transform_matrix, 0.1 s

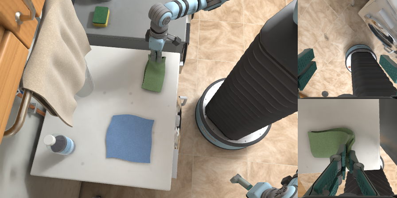R 416 -374 80, 11 9 -99, -82 -55 -14, 4. L 551 211 208, 0 0 -100, 0 -100 0, 120. Camera 741 -7 963, -20 -26 -95, -78 63 -1
right matrix: 0.555 -0.825 0.111 0.416 -0.832 -0.547 0.092 -0.374 -0.015 -0.143 -0.990 0.080; gripper: 0.004
left matrix: 1.000 0.000 0.003 0.551 0.000 -1.000 0.002 0.211 0.003 -0.002 -1.000 0.208; gripper: 0.120

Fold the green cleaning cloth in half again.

right matrix: 0.843 -0.537 0.029 0.444 -0.538 -0.842 0.043 -0.399 0.001 -0.052 -0.999 0.081; gripper: 0.001
left matrix: 1.000 -0.001 0.000 0.552 -0.001 -1.000 0.000 0.212 0.000 0.000 -1.000 0.207
